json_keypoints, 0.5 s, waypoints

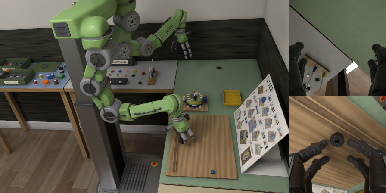R 415 -162 37, 19 15 -97, -60 80 1, 37, tips 19 -27 147, 18 26 147, -18 26 147, -18 -26 147. L 333 485 179, 0 0 -100, 70 -71 0, 126, tips 18 74 147, 18 -74 147, -18 -74 147, -18 74 147. Base. Camera 538 -1178 1041, -24 78 -58, 97 21 -12
{"right": {"points": [392.0, -180.0, 153.3, 431.7, -184.7, 36.7, 397.8, -139.3, 37.1], "thumb": [18.6, -26.6, 146.8], "index": [18.4, 26.0, 146.5], "middle": [-18.4, 26.4, 146.6], "ring": [-18.4, -26.0, 146.6]}, "left": {"points": [333.1, 485.2, 299.0, 384.5, 432.9, 179.2, 281.8, 536.9, 178.8], "thumb": [18.4, 74.0, 146.6], "index": [18.4, -74.1, 146.5], "middle": [-18.4, -74.1, 146.5], "ring": [-18.4, 74.1, 146.5]}, "base": [0.0, 0.0, 0.000]}

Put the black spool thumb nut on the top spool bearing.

{"right": {"points": [391.4, -180.6, 144.9, 430.2, -183.8, 28.3, 398.7, -141.5, 28.6], "thumb": [18.6, -23.6, 146.8], "index": [18.4, 23.0, 146.5], "middle": [-18.4, 23.4, 146.6], "ring": [-18.4, -23.0, 146.6]}, "left": {"points": [333.0, 485.2, 299.0, 384.3, 432.9, 179.2, 281.7, 536.8, 178.9]}, "base": [0.2, 0.1, 0.000]}
